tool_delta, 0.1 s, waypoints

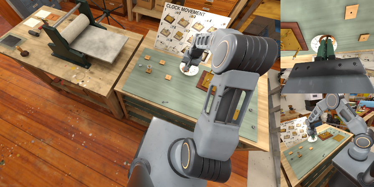R 292 609 483, 0 100 0, -94 0 35, 5. Base. Camera 729, 0 90 44, 100 0 0

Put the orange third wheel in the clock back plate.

R473389493501500531495 B500500500
